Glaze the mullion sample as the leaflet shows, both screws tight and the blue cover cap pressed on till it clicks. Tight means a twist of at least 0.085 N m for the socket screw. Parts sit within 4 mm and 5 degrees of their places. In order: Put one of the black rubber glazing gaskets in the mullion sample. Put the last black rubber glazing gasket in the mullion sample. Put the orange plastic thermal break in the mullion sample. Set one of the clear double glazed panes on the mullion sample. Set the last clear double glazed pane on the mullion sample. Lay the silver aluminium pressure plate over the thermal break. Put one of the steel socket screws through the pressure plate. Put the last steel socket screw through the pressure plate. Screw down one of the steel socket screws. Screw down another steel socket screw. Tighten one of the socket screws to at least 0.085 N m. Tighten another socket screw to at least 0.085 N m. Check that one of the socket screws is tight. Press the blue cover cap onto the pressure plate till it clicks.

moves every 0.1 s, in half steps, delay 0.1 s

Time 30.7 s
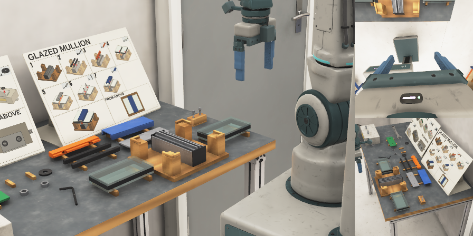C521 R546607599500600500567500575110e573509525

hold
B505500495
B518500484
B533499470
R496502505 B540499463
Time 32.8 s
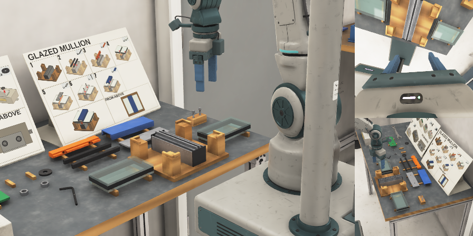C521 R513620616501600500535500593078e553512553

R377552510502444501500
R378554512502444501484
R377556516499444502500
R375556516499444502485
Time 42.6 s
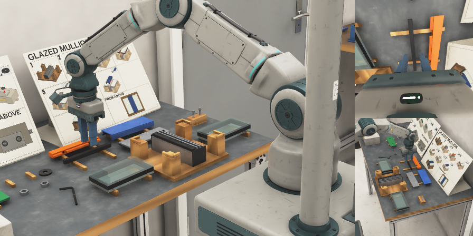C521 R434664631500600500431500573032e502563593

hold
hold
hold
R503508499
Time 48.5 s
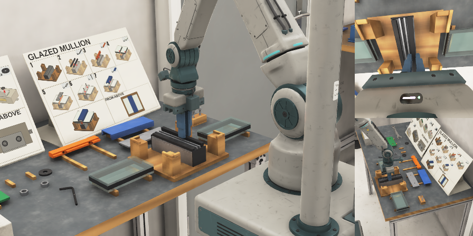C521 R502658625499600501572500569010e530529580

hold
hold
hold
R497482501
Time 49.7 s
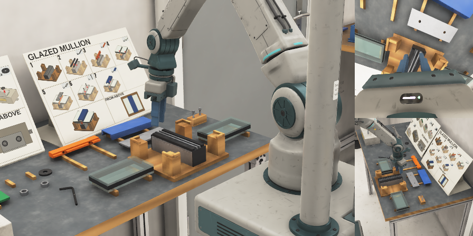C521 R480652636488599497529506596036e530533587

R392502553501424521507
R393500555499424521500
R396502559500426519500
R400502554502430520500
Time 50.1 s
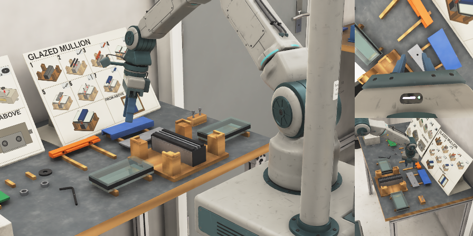C521 R458652647479597488474507596043e527548601

R407506541503434518500
R422522525501448515500
R437538513501464511504
R459544503500480506500
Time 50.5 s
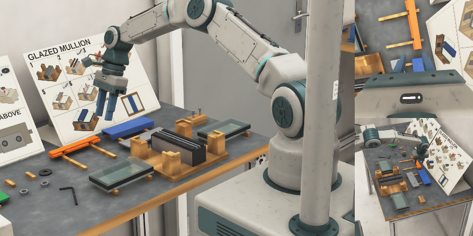C521 R441655654475594478437501577045e519570611

R474540496501490503497
R487532494
R493524496
R499514497
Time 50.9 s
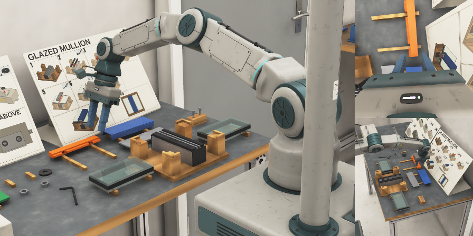C521 R436663654475594477431500573044e513581611

R501508498
hold
hold
hold
R501512498
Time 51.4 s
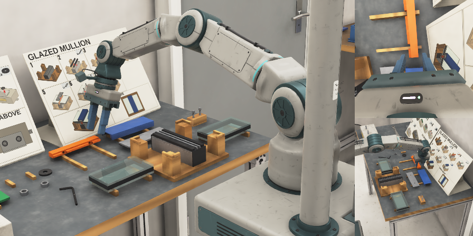C521 R436664653475594477431500573044e513582611

R499522496
R497532495
R493530496
R493524496499500502500
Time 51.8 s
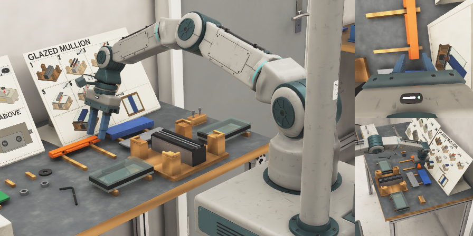C521 R435669653475594477431500573044e513584612

R496518494
R497510497
R499506497
hold
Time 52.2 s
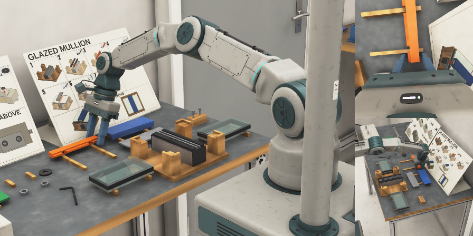C521 R434672652474594477431499573044e512586612

R500502500500500500460
R500500500500500500460
R500500500500500500465
hold
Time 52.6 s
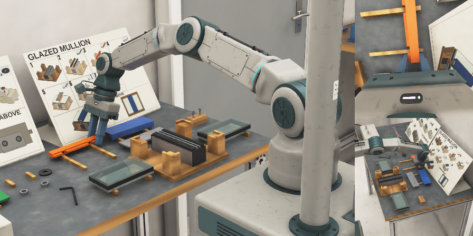C521 R434673652474594477431499573028e512587612

R500496500
R500474500
R500446500
R500416500
R500408500
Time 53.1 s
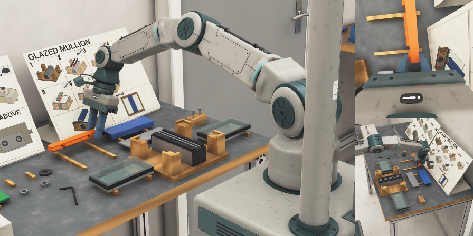C521 R434666652474594477431499573028e512583611

R499424502
R501450504
R499478504
R500492500
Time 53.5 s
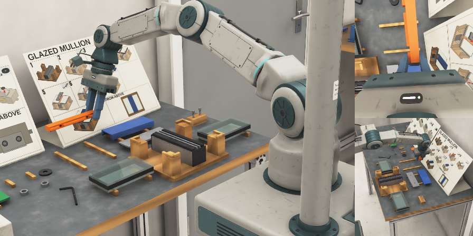C521 R434652652474594477432499573028e514576610

hold
hold
R515494494509506499500
R530490485521514499500
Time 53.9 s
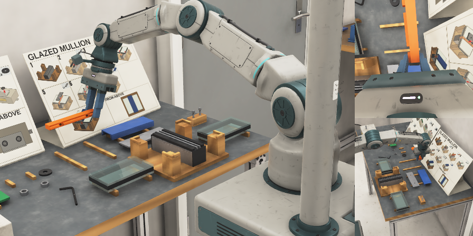C521 R434652652474594477432499573028e514576609

R549480472532522500500
R560480465538526500500
R563480462540530499500
R563480462541530497500
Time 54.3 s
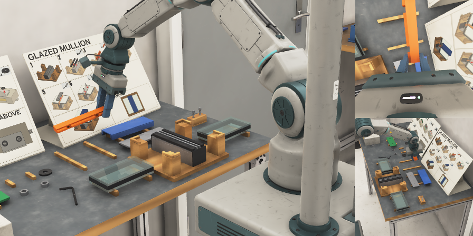C521 R444648647473596504444481581028e521552601

R562478464541528497500
R562476466541528497500e474428376
R559478469537526497500e465448375
R549484472532522498500e456470384
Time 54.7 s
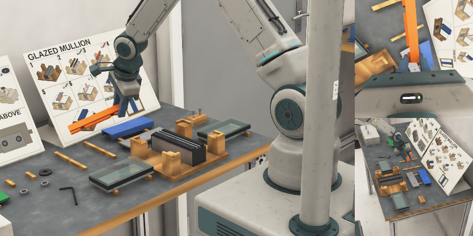C521 R457644640478591536461458582028e519533578

R542492476528520499500e448488390
R539496477526520498500e438502387
R541496478526518498500e431518376
R541494478526518498500e424536366
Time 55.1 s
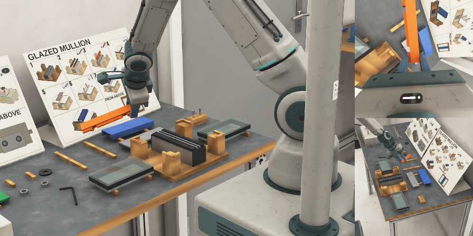C521 R466642634485582555472443577028e510529556

R544496475528520497500
R545498471533522496500
R549498468535524497500
R549498466534524499500
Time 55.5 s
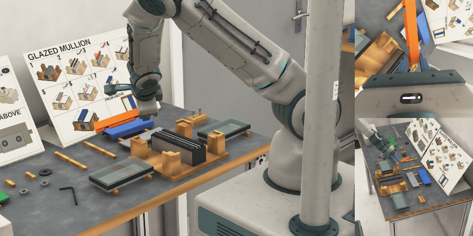C521 R476641629495570572482429568028e494540526

R561500463539526498500
R577504452547532497500
R589506441554536497500
R600510434558540498500
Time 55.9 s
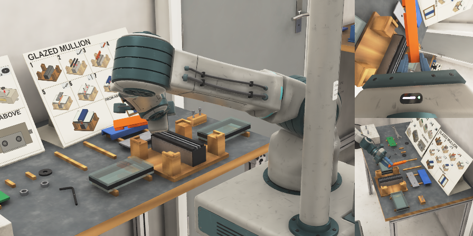C521 R489642620512546588493412547028e484568494

R606514434559542499500
R597522437553538499500
R579530446543532497500e530602461
R554540463526524498500e516568484
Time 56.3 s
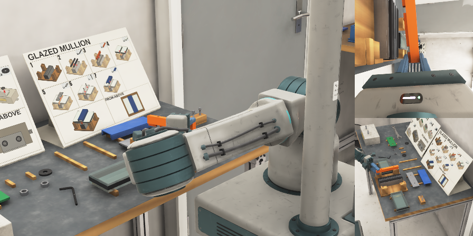C521 R509644606536510593501401510028e491604471

R530546478513514498500e506550500
R512542489505508497500e499530504
R504530495
R500518500
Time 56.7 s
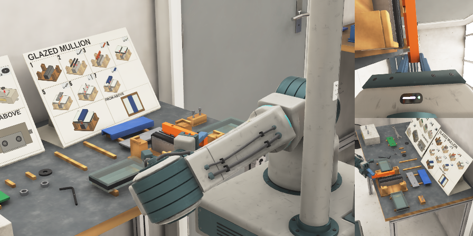C521 R514652602544500590500400500028e494615469

R500508500
hold
hold
hold
R501504498502500501500
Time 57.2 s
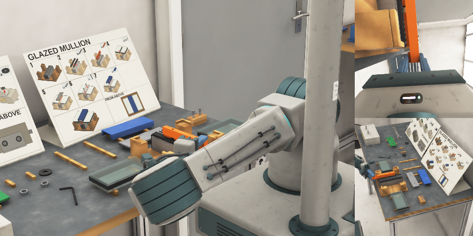C521 R514654602544500590500400500028e493616470

R501506496
R501504496
R503502499500500500516
hold
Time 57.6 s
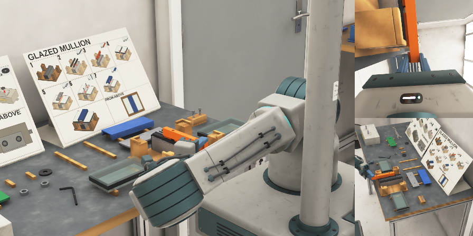C521 R514655602544500590500400500028e494617470

hold
hold
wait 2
R491498482
R482498465499500502500
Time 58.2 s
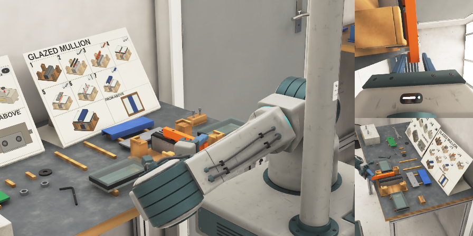C521 R515655601545500590500400499044e494617470

R478496457494500504500
R483492467487502508500
R488478485470506522500
R493466502455510534500
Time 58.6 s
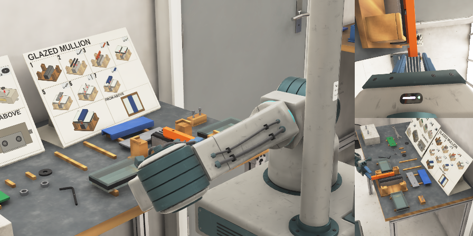C521 R511654594545507589504400506044e496608466

R496464511442514542500e483282578
R495466515437514545497e503282606
R491474522436514548507e521288640
R489484532434514548497e540302673
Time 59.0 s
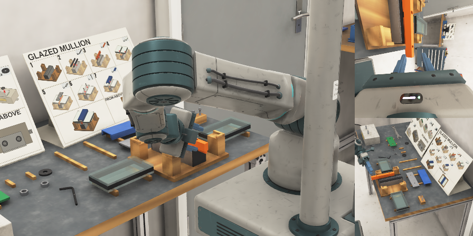C521 R509646596543555572535417543041e493567481

R487494540434514548500e554330695
R484498543436514546497e565366698
R482500541441512546500e570406683
R484496537444512543500e564442658
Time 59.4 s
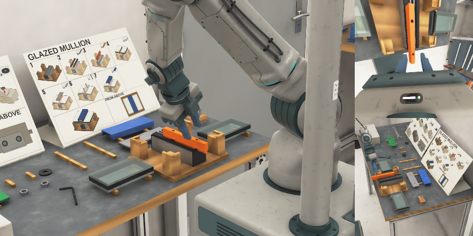C521 R506646604524591534562459566035e503532518

R486496531452508537500e545470624
R486500523463506528500e526490595
R489510513475504517500e510502564
R496516505489502509500e500506538
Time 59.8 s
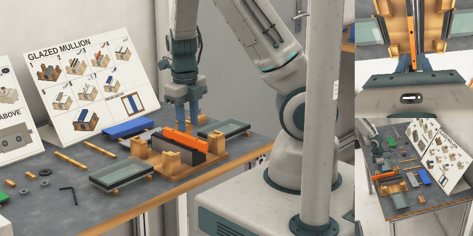C521 R504645610502600503572496569035e513524545

R499516502
R501510498
R500506500
hold
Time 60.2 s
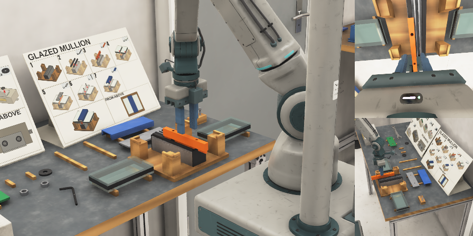C521 R503648610500600501572500569035e512525550

hold
R500502500
R501514498498500499500
R501526498
R500530500
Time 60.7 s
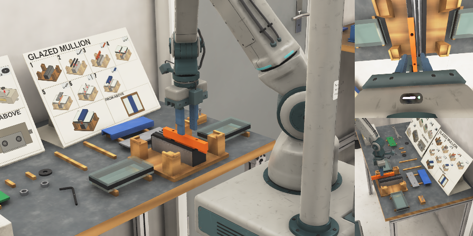C521 R503649610500600500572500569035e512526551

R499526502
R499516502
R499510502
R500504500
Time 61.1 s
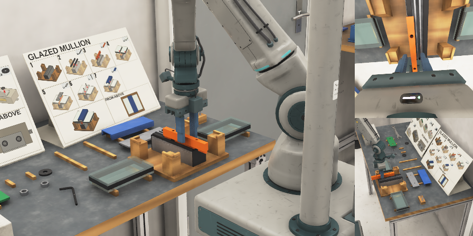C521 R503654610500600500572500569035e509529554

hold
hold
R500500500499500502465
hold
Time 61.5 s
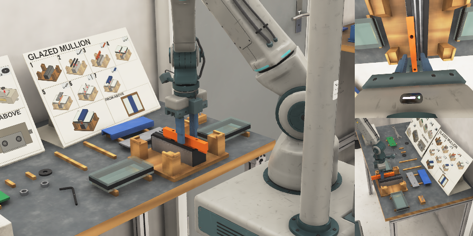C521 R503655610500600500572500569035e509529554

R500500500500500500500
hold
R500492500
R499480502
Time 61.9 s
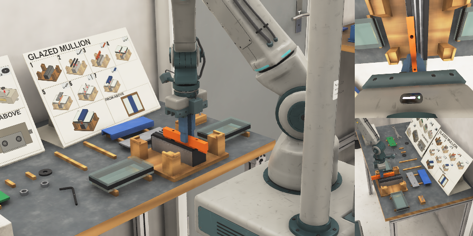C521 R503655610500600500572500569013e509529554

R493476515
R484486535
R482498549
R484504549
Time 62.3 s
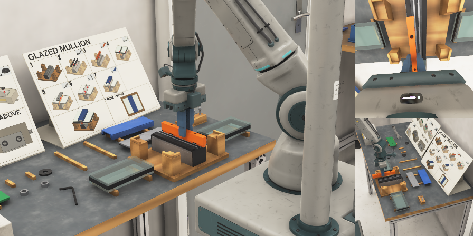C521 R502651613500600500572500569013e509529554

R488506536e481522519
R493510521
R497512509
R499508502
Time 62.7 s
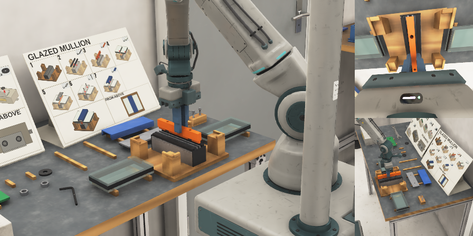C521 R499653621500600499572500569013e506533558

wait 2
R498500499
hold
R500500500
R499502502
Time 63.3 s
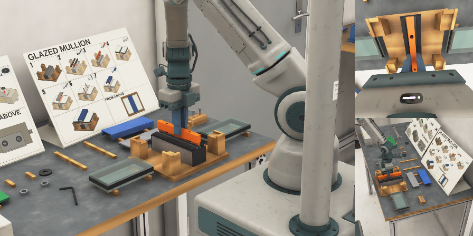C521 R499654621500600500572500569013e505534559

R499508504
R497512503
R495512503
R497510501
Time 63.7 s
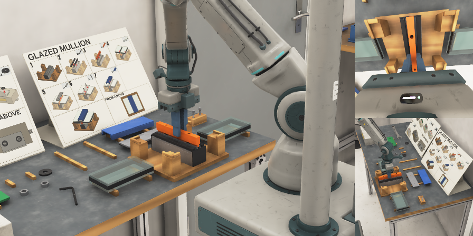C521 R498656622500600500572500569013e504534560

R497508501
R498504499
hold
hold
R498504499
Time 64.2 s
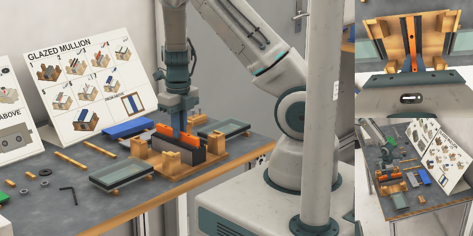C521 R498657622500600500572500569013e504535561

R501504498500500500514
R501504498500500500513
hold
hold
hold
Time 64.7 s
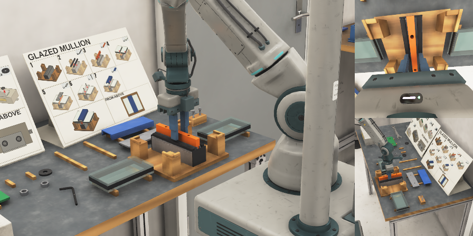C521 R498657622500600500572500569026e504536561

hold
R498478499500498500500
R495458496500494500500
R483456488500480500500
R468470477500462500517
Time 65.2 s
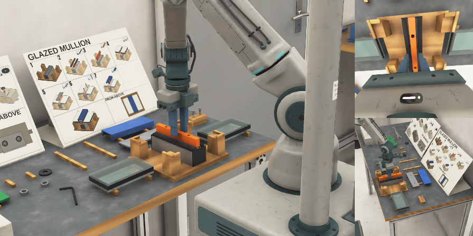C521 R498653622500600500571500570026e505533559

R451484463500442500500e509484473
R440492451500426500538e507488473
R433498446500418500500e504492476
R431502448500418500540e502494482
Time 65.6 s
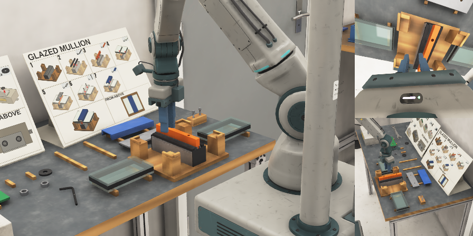C521 R489649615500600500540500592026e508530553

R433502448500418500540e499496485
R431502446500418500540e498498487
R432502444500418500534e496500486
R433504446499420502500e493502489
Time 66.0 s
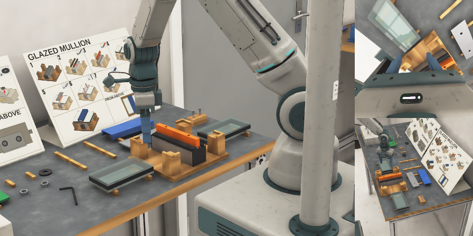C521 R475649604500600500482500598081e508529550

R442514453499430502500
R453530463500444500500
R470544477500464500500
R484550486500482500500
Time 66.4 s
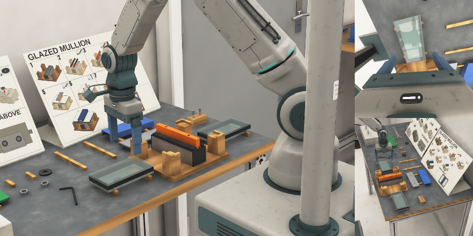C521 R463652594500600500437500578100e505531549

R495542496
R500528500
R502516501
R502508501
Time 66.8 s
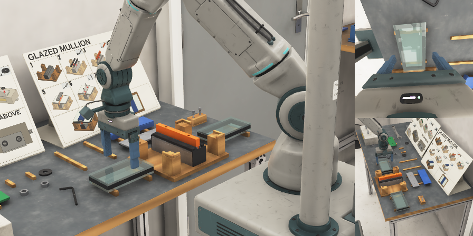C521 R460661592500600500431500572100e500535551

R501504503
hold
hold
hold
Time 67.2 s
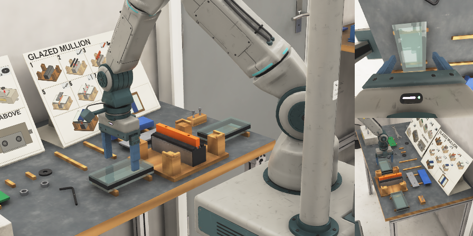C521 R461662593500600500431500572100e500536552

R505510497
R508518496
R507522498
R504516499
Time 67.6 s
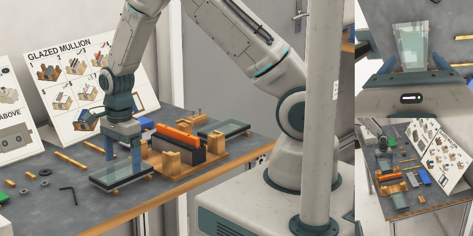C521 R462664592500600500431500572100e499536552

R503510499
R501504498
hold
R500500500500500500460
